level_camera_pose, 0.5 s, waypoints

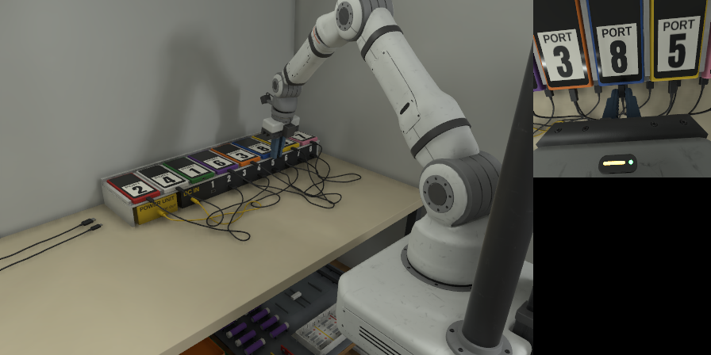R 31 521 1275, -12 98 14, 74 0 67, 11. Base. Camera 600, 0 43 90, 100 0 0
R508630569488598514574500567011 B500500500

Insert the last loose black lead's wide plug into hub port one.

R508630568488598513574500567024
